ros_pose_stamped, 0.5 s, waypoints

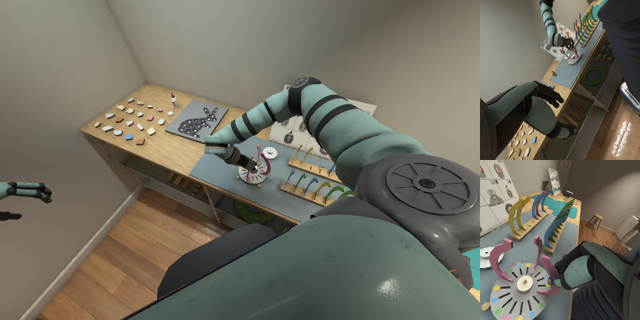R 365 -221 153, 26 -32 -91, -85 -53 -6, 7, tips 12 27 106, 18 44 106, 4 49 105. L 383 367 334, 0 -2 -100, -34 94 -2, 46, tips 12 -10 104, 18 -69 106, 3 -69 106. Base. Head -25 55. Camera 59 -29 710, 52 -24 -82, -42 -91 0
right_pose: {position: {x: 0.3651, y: -0.2213, z: 0.1532}, orientation: {x: 0.851, y: -0.480, z: 0.198, w: 0.076}}
right_gripper: {position: 0.0070}
right_thumb: {thumb_x: 0.0119, thumb_y: 0.0266, thumb_z: 0.1055}
right_index: {index_x: 0.0176, index_y: 0.0435, index_z: 0.1059}
right_middle: {middle_x: 0.0039, middle_y: 0.0487, middle_z: 0.1046}
left_pose: {position: {x: 0.3828, y: 0.3668, z: 0.3342}, orientation: {x: 0.174, y: -0.985, z: 0.009, w: 0.000}}
left_gripper: {position: 0.0461}
left_thumb: {thumb_x: 0.0124, thumb_y: -0.0101, thumb_z: 0.1045}
left_index: {index_x: 0.0178, index_y: -0.0687, index_z: 0.1057}
left_middle: {middle_x: 0.0029, middle_y: -0.0688, middle_z: 0.1055}
base: {forward: 0.0000, left: 0.0000, turn_left: 0.000}
head: {pan: -0.438, tilt: 0.959}

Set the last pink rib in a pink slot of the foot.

right_pose: {position: {x: 0.3456, y: -0.2107, z: 0.2102}, orientation: {x: 0.853, y: -0.481, z: 0.189, w: 0.071}}
right_gripper: {position: 0.0139}
right_thumb: {thumb_x: 0.0127, thumb_y: 0.0253, thumb_z: 0.1046}
right_index: {index_x: 0.0175, index_y: 0.0535, index_z: 0.1054}
right_middle: {middle_x: 0.0039, middle_y: 0.0540, middle_z: 0.1056}
left_pose: {position: {x: 0.3829, y: 0.3671, z: 0.3341}, orientation: {x: 0.174, y: -0.985, z: 0.009, w: 0.000}}
left_gripper: {position: 0.0463}
left_thumb: {thumb_x: 0.0126, thumb_y: -0.0096, thumb_z: 0.1044}
left_index: {index_x: 0.0177, index_y: -0.0689, index_z: 0.1057}
left_middle: {middle_x: 0.0030, middle_y: -0.0689, middle_z: 0.1055}
